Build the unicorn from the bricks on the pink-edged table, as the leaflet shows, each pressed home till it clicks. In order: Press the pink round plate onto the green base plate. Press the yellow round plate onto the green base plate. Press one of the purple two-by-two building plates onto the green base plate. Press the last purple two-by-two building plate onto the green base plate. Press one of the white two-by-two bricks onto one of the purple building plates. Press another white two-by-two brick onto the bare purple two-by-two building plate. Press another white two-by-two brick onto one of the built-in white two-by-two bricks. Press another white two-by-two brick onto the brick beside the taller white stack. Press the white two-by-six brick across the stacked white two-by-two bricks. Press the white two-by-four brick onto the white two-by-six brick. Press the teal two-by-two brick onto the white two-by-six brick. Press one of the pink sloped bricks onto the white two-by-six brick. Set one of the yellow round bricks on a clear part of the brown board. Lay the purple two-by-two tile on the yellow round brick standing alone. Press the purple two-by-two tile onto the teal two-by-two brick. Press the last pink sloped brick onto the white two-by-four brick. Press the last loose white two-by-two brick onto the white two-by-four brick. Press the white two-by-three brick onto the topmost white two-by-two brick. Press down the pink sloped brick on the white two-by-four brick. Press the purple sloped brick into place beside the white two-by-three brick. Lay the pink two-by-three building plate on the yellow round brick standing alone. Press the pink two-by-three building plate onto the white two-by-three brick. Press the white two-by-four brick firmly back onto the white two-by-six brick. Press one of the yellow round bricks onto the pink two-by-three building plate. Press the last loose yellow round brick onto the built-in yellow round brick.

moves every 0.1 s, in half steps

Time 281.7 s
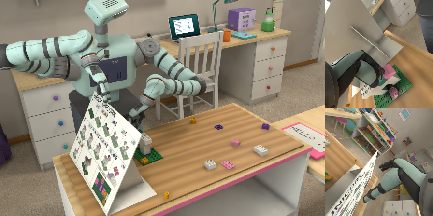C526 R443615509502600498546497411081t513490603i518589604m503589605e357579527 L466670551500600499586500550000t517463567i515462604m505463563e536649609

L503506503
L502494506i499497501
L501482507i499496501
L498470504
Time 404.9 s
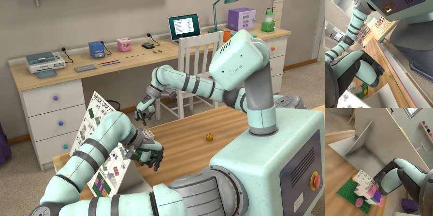C526 R477654531500600500411500454000t518537568i514540605m505537563e566630534 L488645445503600501416503446000t518463567i515460605m505463563e436623372

R502494499
hold
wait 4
R504496499
hold
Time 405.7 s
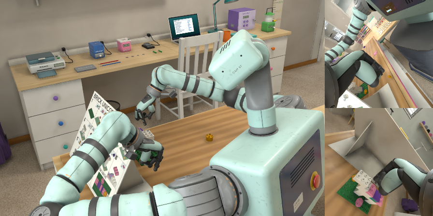C526 R477654531500600500411500454000t518537568i514540605m505537563e566630534 L488645445503600501416503446000t518463567i515460605m505463563e436623372

hold
hold
R502504499
R503512497
R503514497
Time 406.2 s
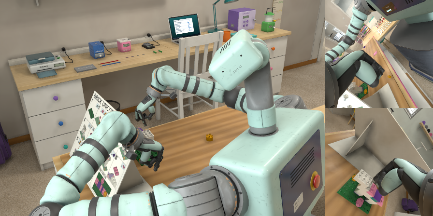C526 R477655531500600500411500454000t518537568i514540605m505537563e566631534 L488645445503600501416503446000t518463567i515460605m505463563e436623372

R503512497497500500500
R504512499
R502514499
R502514499
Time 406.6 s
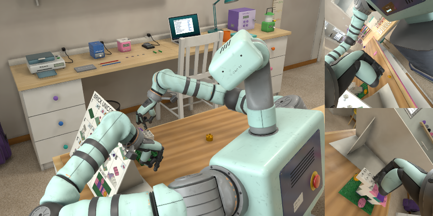C526 R477659531500600499411500454000t518537568i514540605m505537563e566633533 L488645445503600501416503446000t518463567i515460605m505463563e436623372

R502514499
R503514497
R503514497
R503514500i500503501
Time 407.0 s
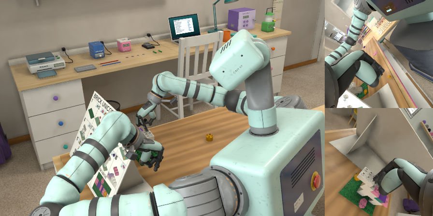C526 R477661530500600499411499454000t518537568i515538604m505537563e567634533 L488645445502600501416503446000t518463567i515460605m505463563e436623372

R503512500
R503500500
R504488502i499503501
R503474500i499504501
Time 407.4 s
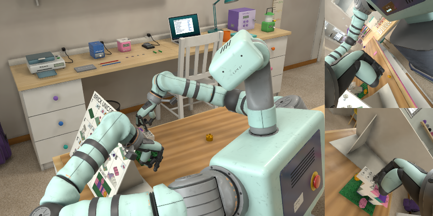C526 R477660531500600499411500454000t518537568i515539604m505537563e566634533 L487645445503600501416503446000t518463567i515460605m505463563e436623372

R503466497i499503501
R503470497i500501500
R503476497
R502486499
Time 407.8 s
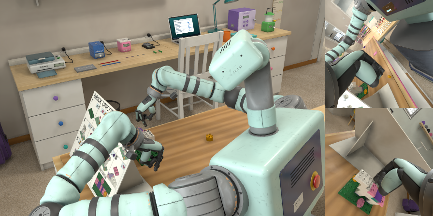C526 R477655530500600499411500454000t518537568i515540604m505537563e566630534 L488645445502600501416503446000t518463567i515460605m505463563e436623372

Ri500499500
Ri500500501
hold
R501498502
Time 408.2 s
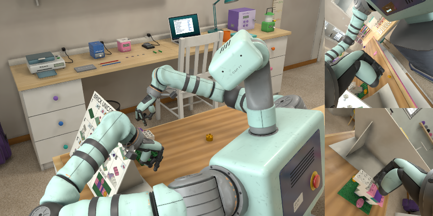C526 R477654531500600499411500454000t518537568i515539604m505537563e566630534 L488645445503600501416503446000t518463567i515460605m505463563e436623372

R493508519
R483522535503500500500
R483532530
R490536519
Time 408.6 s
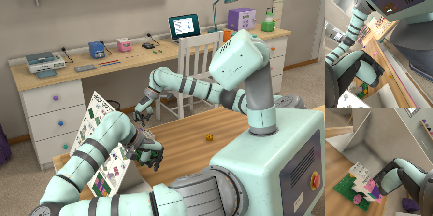C526 R474659536500600500411500454000t518537568i515539604m505537563e562631532 L488645445503600501416503446000t518463567i515460605m505463563e436623372

R496528508
R501518502
R503514500
R500514500
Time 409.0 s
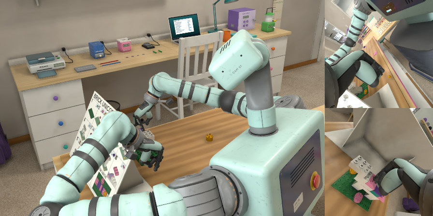C526 R473665538500600500411500454000t518537568i515539604m505537563e562634531 L488645445502600501416503446000t518463567i515460605m505463563e436623372

R500516500
R501518502i499502501
R503518503t500501500i499502501
hold
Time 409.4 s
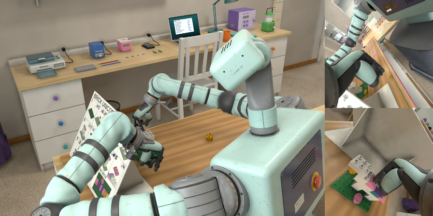C526 R473665538500600500411500454000t518536568i515536603m505537563e561634530 L488645445503600501416503446000t518463567i515460605m505463563e436623372

R505504503i499505502
R507490502
R504474502i499505502
R503462497i499505502
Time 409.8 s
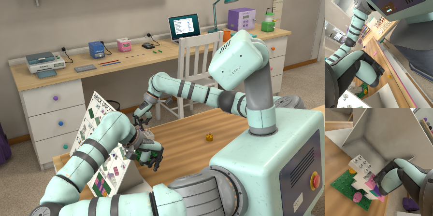C526 R473663539500600500411500454000t518537568i514540605m505537563e561633531 L487645446503600501416503446000t518463567i515460605m505463563e436623372

R505464496i500501500
R503474497i500499500
R502486499
R502494499
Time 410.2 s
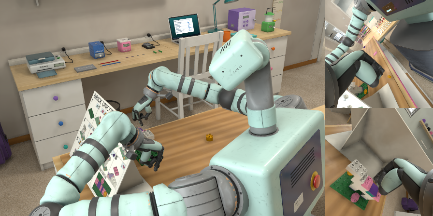C526 R473658538500600500411500454000t518537568i514541605m505537563e561631532 L488645445502600501416503446000t518463567i515460605m505463563e436623372

R502496499
hold
hold
R503506497
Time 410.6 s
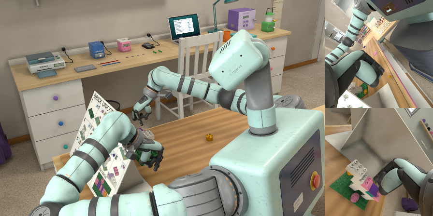C526 R473658538500600500411500454000t518537568i514540605m505537563e561630532 L488645445503600501416503446000t518463567i515460605m505463563e436623372

R505514496
R503516497
R502514499
R502514499
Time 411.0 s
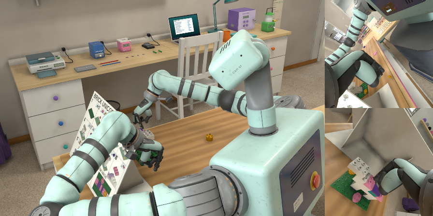C526 R473662538500600500411500454000t518537568i514540605m505537563e561633531 L488645445503600501416503446000t518463567i515460605m505463563e436623372

R503514497
R503516497498500501500
R502520499
R500522500
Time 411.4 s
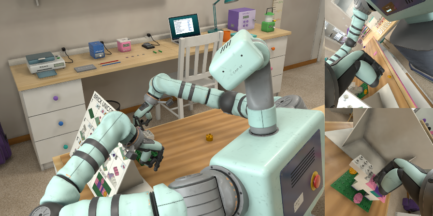C526 R473665538499600499411499454000t518537568i515538604m505537563e561635531 L488645445502600501416503446000t518463567i515460605m505463563e436623372

R501528502
R504528505
R505524503i499506502
R505508503i499507503
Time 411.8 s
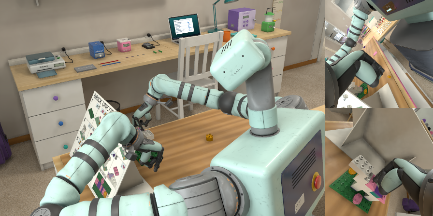C526 R472666538499600499411499454000t518537567i515535603m505537563e560635530 L488645445503600501416503446000t518463567i515460605m505463563e436623372

R507488505i499509503
R505472503
R504460499i499506502
R505464496i499502501
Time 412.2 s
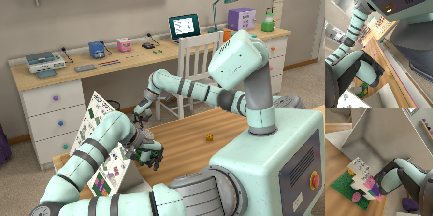C526 R473660539500600500411500454000t518537568i514542605m505537563e561632531 L487645446503600501416503446000t518463567i515460605m505463563e436623372

R502474496i500499500
R502484499
hold
hold
